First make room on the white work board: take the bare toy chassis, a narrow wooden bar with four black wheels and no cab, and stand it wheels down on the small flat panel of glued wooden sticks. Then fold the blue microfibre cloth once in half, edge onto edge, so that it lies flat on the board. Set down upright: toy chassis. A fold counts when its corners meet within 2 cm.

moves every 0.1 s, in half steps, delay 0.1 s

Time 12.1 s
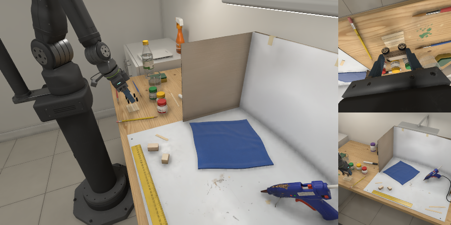C535 R451610431535593515461500592060

R498546498
R500532500500500500500
R500518500
R500506500
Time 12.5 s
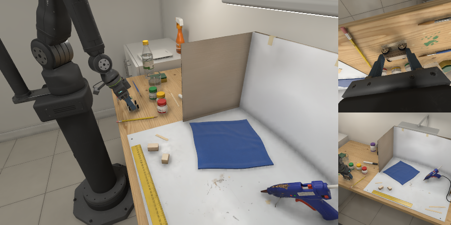C535 R451617431534593515461500592060

hold
hold
hold
R500500500500500500520
hold
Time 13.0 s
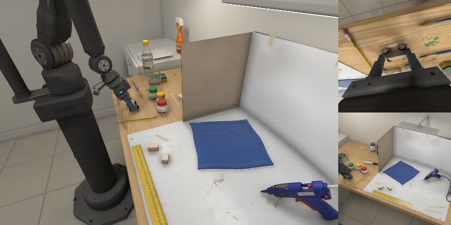C535 R451617431534593515461500592060

hold
hold
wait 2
R500498500
R498484498
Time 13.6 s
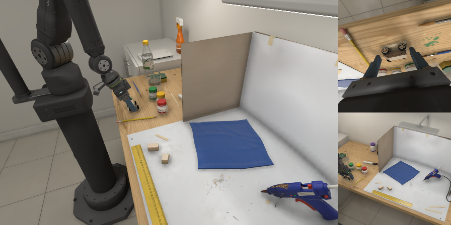C535 R451617431534593515461500592080

R494466498
R490446494
R490436492
R485432481500504500487
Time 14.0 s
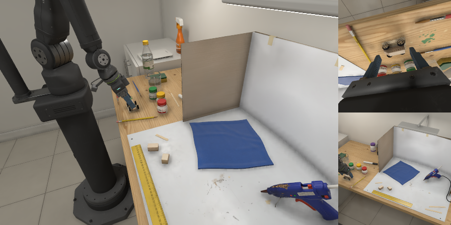C535 R449609430535593515461500592080

R480444453504518504500
R470456419506534508469
R469480391508546510500
R474500377508552510477
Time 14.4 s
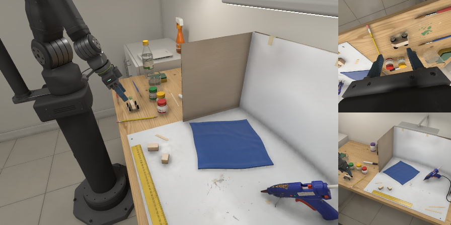C535 R445598419534593512476496597049

R496512372509556512500
R519514381509556512500
R541512400508554510500
R556510413508554510500
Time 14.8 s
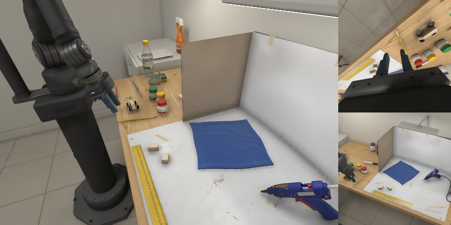C535 R445600394531595506515489598032

R571510425508554510500
R585510426508556510503
R595510432508556510500
R605510431508556510500
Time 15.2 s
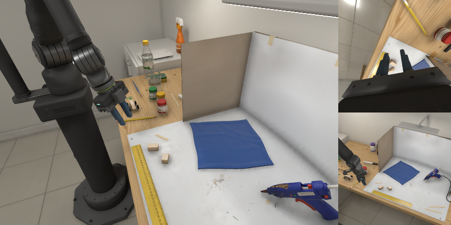C535 R460601378526597501551486585032

R609510433510556508500
R607508433508554508503
R609508431508556508495
R611508433508556510500
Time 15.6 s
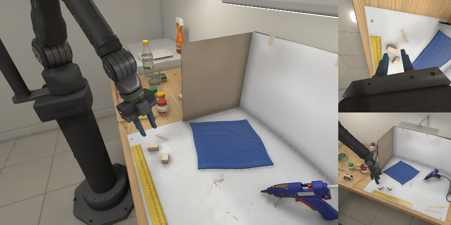C535 R483603364519598499580485558035

R609510433510556508500
R605510435508552508500
R595508440508548508500
R582506450506542506500
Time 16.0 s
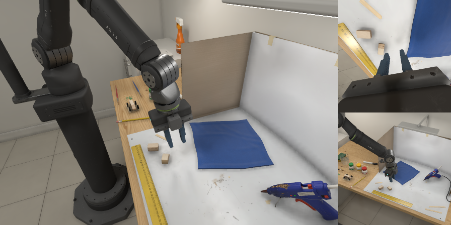C535 R505605350512599499597489522030

R558504463504530504500
R539504476502520502500
R520502489
hold
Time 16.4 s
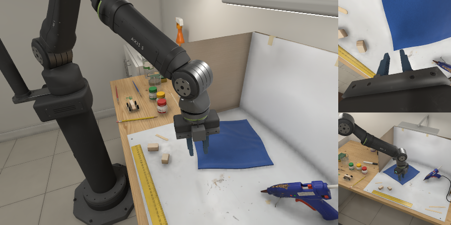C535 R516606344508600501600492502030

hold
hold
R500518498500506500500
R502536498500514500500
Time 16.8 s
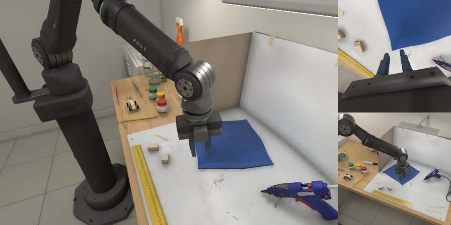C535 R516607344509600500600491501030

R502554496500518500500
R502556496500518500500
R502548498500512500500
R502532500
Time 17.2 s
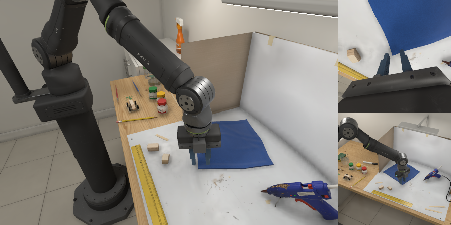C535 R517618343508600500599492490030

R500514500
hold
hold
R500502500500502500500
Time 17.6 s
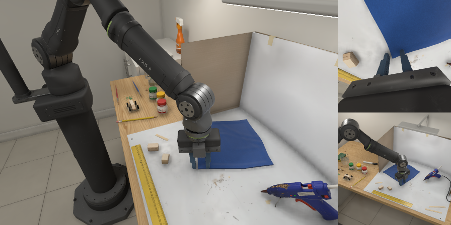C535 R517620343509600499599491489030

hold
hold
R504500500500500500492
R508500500500500500484
R510502500
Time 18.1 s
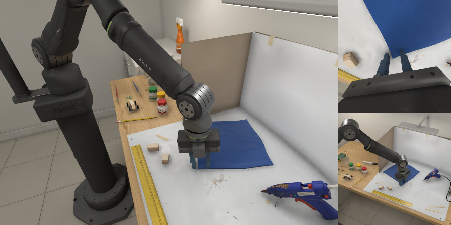C535 R517620343509600499599491488030

R510502500500500500478
R510500498
R508502498
R506502500
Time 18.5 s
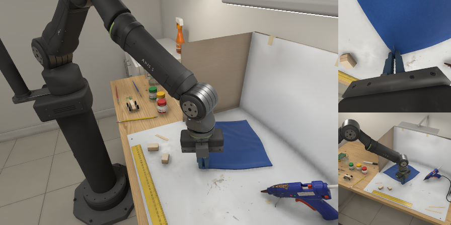C535 R519619343509600499599491488007

hold
hold
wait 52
R508486500498498498500
R518468499496498496500
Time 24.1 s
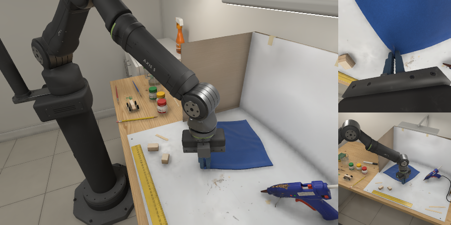C535 R520619343509600499599491488007

R534444500494496492495
R548434500492494490500
R568434501489492488500
R582448500487492487500
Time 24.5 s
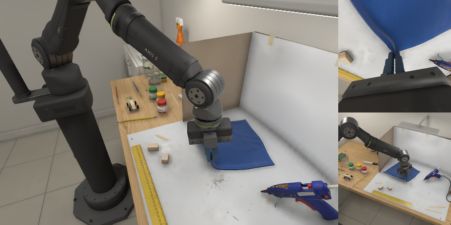C535 R528608343515599495599485493005

R592472500485492485500
R598494502485492483500
R594518502487492485500
R586528500487492485500
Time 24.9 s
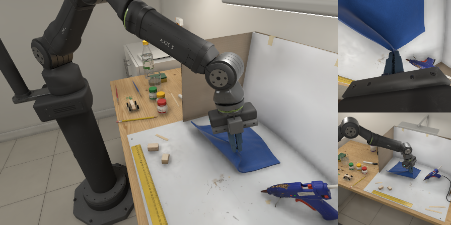C535 R546603343525596486597475500004

R566530499489494488500
R550522500494496490500
R528514501496498494500
hold
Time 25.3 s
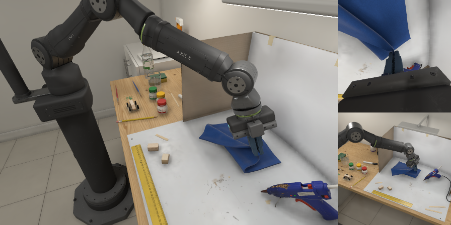C535 R559609343532593482595468505004

hold
hold
hold
hold
R510504500500492500500
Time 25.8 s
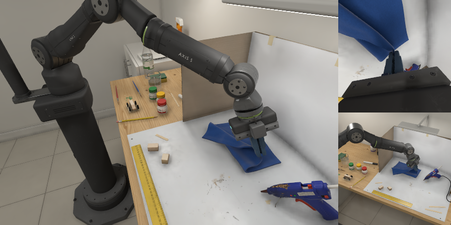C535 R560609343533593481594468505004

R522508499500486500500
R530514499502482500500
R534516498502480498500
R534518498500478498500
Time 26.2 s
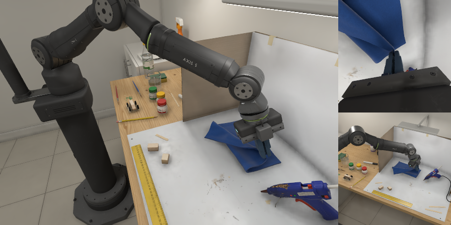C535 R565611343535593486593468516004

R530518499500480500500
R520522499500486500500
R512522499
R506514500
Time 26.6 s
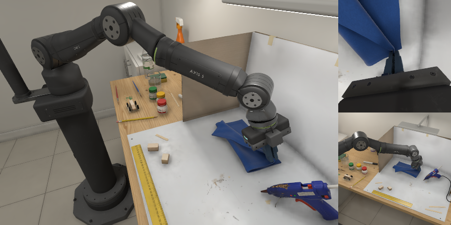C535 R569615343536593490591468525004

hold
R500500500
hold
R500500500500500500520
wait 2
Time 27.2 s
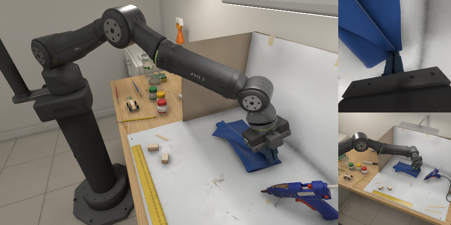C535 R570616343536593490591467525004

hold
hold
hold
R500498500
R498484500
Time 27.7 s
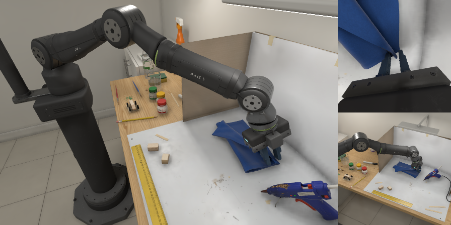C535 R570616343536593490591467525024

R494468502
R484444509500498502500
R475436519502496504505
R466448534509482514500
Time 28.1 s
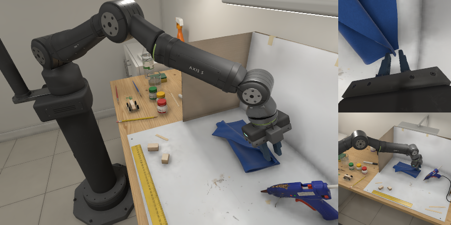C535 R568608344535593490591468526024

R456478546517468525503
R450500554521460531500
R447506559521460531500
R445510563523460531500
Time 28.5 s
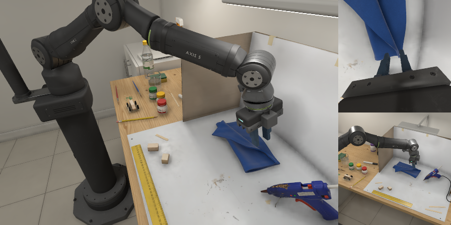C535 R559604353520598506588479542029

R445506561521460531500
R445506561521458531500
R445506561521458531503
R448506554521462529500
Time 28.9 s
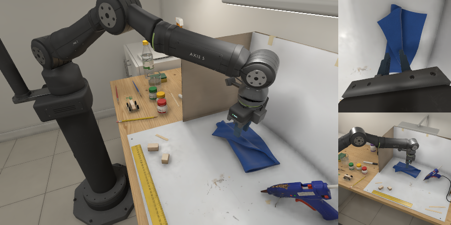C535 R547605365496597523576489564027

R456504548517468527500
R466502534513476519500
R477504523509484514500
R487500513506490508500
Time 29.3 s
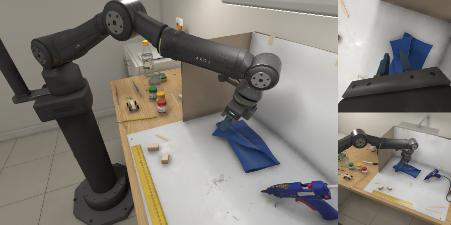C535 R539605374475592530564492577030

hold
hold
hold
hold
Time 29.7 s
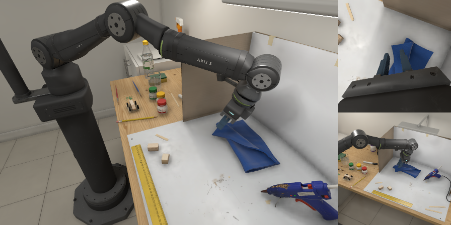C535 R538605375472591531561492579030

R496520504496504494500
R492540506492506490500
R488554511489508486500
R488558511487508485500
R492546506491506488500
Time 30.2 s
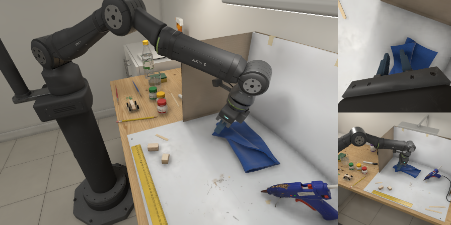C535 R536614376480594527564492576030

R496530502496504494500
R498518500
hold
hold
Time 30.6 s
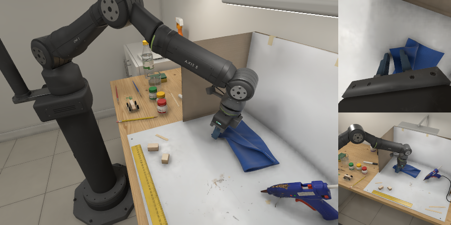C535 R536619377485596524566491575030

R500508502500500502492
R504506506500500502484
R506506508
R506506510498500500479
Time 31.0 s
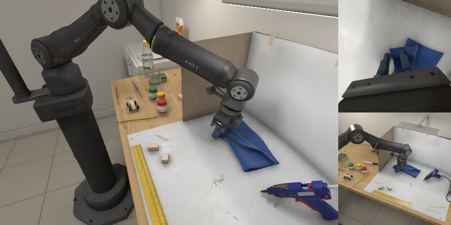C535 R537618378485596525566491575014

R502508508
R502508508500500502495
R502508506
hold
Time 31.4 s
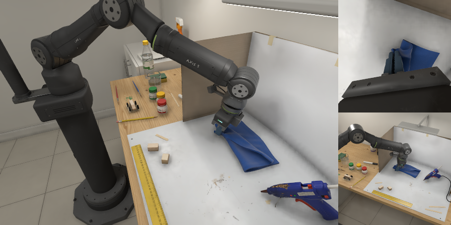C535 R538618379485596524566491575004

hold
R500508502
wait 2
R502492504504506500500
R508474508508512500500
R514454509514520499500
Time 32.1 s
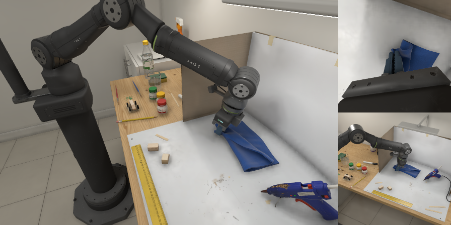C535 R538617380486595526568490573004

R523442513518526497500
R527442515522532497500
R531452519524534497500
R535474518524534497500
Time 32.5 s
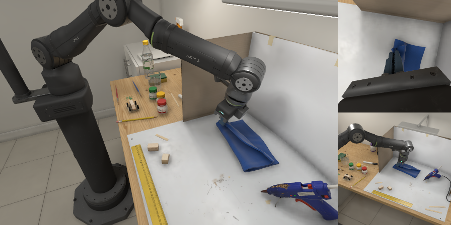C535 R543606382494591540580481557004

R537490520524534497500
R535504520524534497500
R531510519522532497500
R529518517520530497500
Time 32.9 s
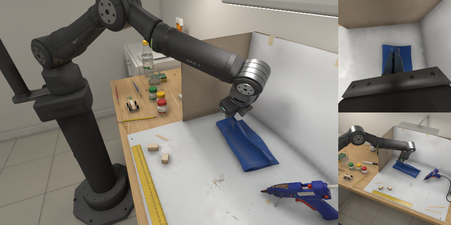C535 R550605386506583555590472532004

R529520515520530497500
R523520513518524497500
R518516509512518497500
R510508506506510498500
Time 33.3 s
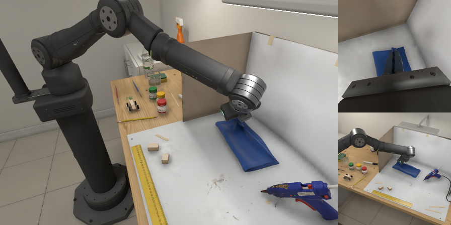C535 R555608390519576563594468511004

hold
R500500500
hold
hold
R504514504
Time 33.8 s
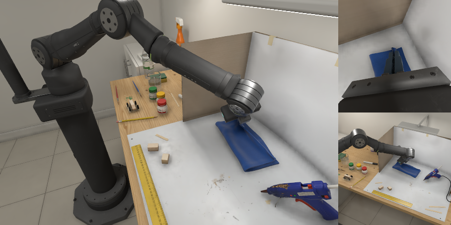C535 R556609390521575563594467508004

R508528508
R508534508
R504528504
R502518502
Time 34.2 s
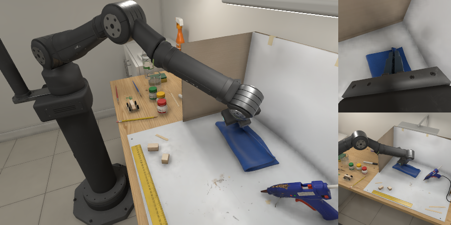C535 R557615391521575563594467508004

hold
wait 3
R500500500502500500520
hold
R500500500500500500500
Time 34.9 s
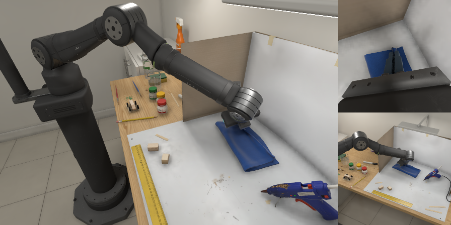C535 R558616391521574564594467508004

R500500500
hold
hold
R498492496
R498476492
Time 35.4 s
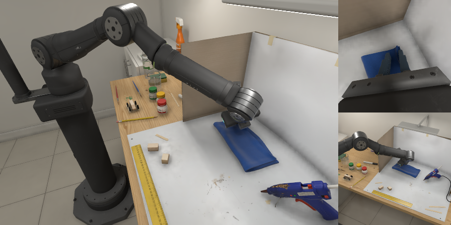C535 R557616391521574564594467508023

R491450484500500500505
R481426477498500500500
R455416470490498502514
R423424472476494507500
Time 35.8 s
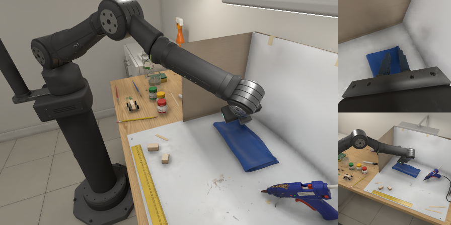C535 R554604387521575563594467508037

R403434476468494509509
R401442481468494509500
R417456482474494507504
R435466487480496505500
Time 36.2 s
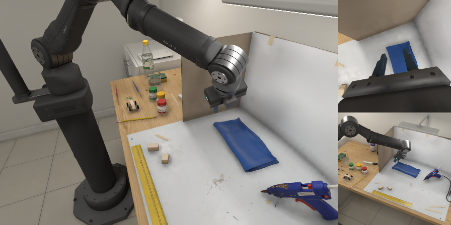C535 R536591383515587547595475518051

R464482492490498504500
R484492497
R496502498498498502500
hold
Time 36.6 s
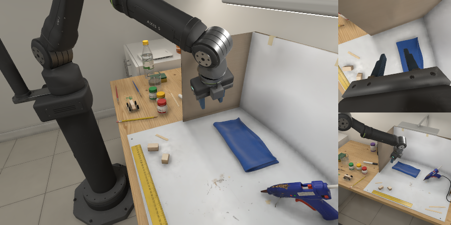C535 R529588381512590541595477521051

R500500500
R504502496498498498503
R510504490496492496500
R519510481490482490496
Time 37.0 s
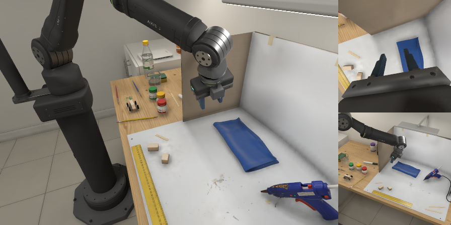C535 R530588380512591540595477523051

R529518469485470485500
R538522460479462479491
R544526452475458477500
R548524450473456475497
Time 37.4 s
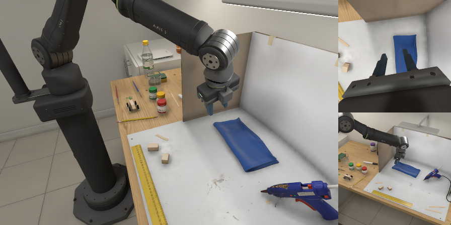C535 R536592374515593533584471545045

R548526448475454475500
R548524450475454475497
R550526450473454473500
R548524450473456473497
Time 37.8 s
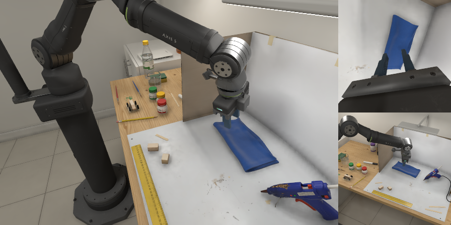C535 R546597363523595522559469575039

R548524450473454473500
R550524450475454475500
R550522452475454475500
R548522454475456475495
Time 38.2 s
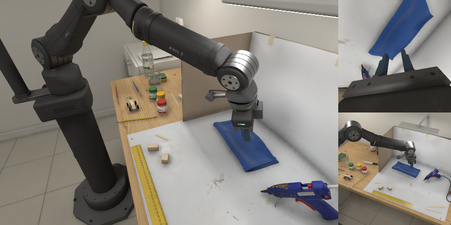C535 R556602353534593514526477594036

R544520458477460475500
R536518466481468481500
R527512475485476487500
R515506485492486490500
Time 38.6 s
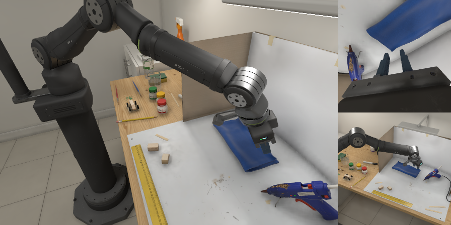C535 R564606345544589511497490599031

R506502494496494494500
hold
hold
hold
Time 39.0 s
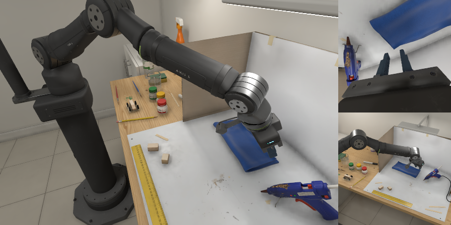C535 R565606344547588510492493599031

R506514500
R512532499
R516546501502500502500
R518546501
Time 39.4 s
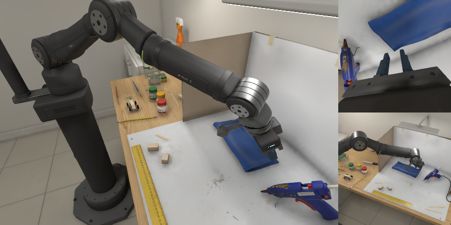C535 R567611344546588510492492599031

R512540501
R506526500
R502512500
hold
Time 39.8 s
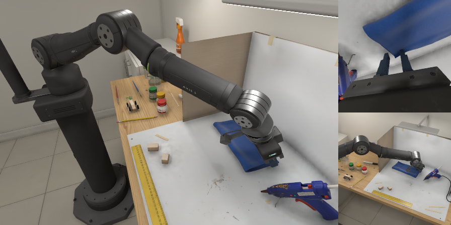C535 R569617344546588511492492599031

R500500500
hold
R500500500500502500490
R498500504500502500490
R498500508500500500490
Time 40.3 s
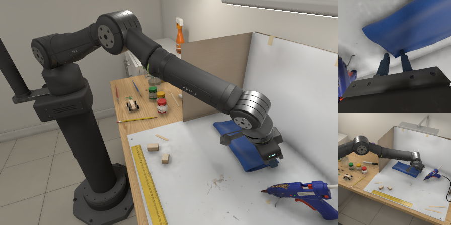C535 R569617345546588510493492599031

R500500508
R500502510500500500490
R498500510500500500490
R498500510500500500491
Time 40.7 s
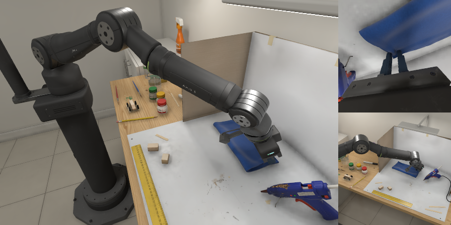C535 R569617346546588510493492599011

hold
R500500502500500500497
hold
hold
